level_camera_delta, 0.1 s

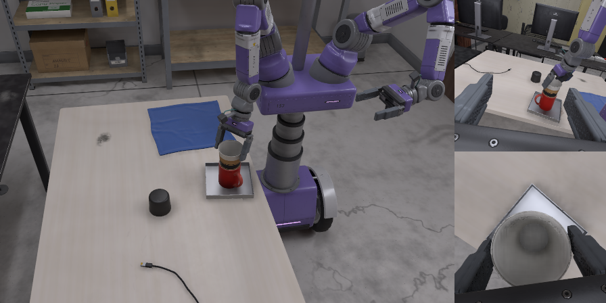R 54 928 1068, -20 94 -28, -82 0 58, 94. L 477 715 1060, -94 10 -33, -33 -1 94, 94. Camera 1084, 3 66 75, 100 -5 0

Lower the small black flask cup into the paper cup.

R498475500500500500500 L500500500
